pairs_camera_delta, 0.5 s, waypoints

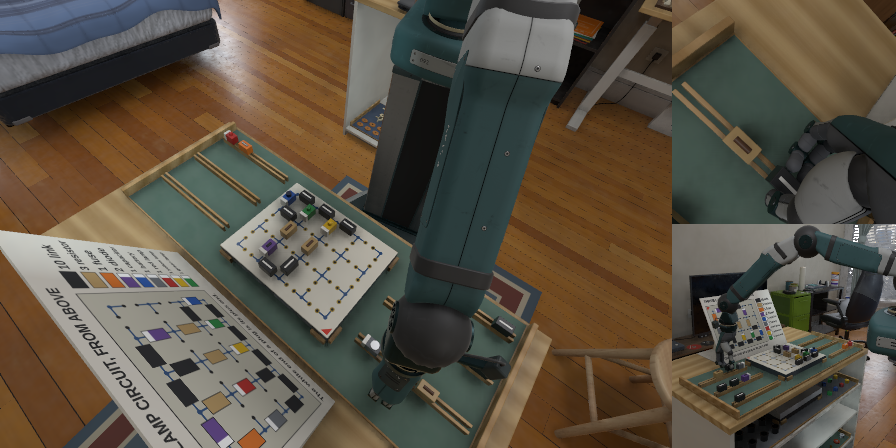R 112 219 519, 33 7 94, -53 84 12, 11, tips 17 47 121, 23 72 100, 5 74 105. Base. Camera 599, 5 -56 -83

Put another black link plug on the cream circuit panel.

position x=-10 y=-26 z=-22 rotation rx=+0.1 ry=-0.1 rz=-0.2 grip=-11 thumb thumb_x=+1 thumb_y=+7 thumb_z=-3 index index_x=+0 index_y=-1 index_z=+0 middle middle_x=+0 middle_y=-1 middle_z=+0 | base forward=+0 left=+0 turn_left=+0.0
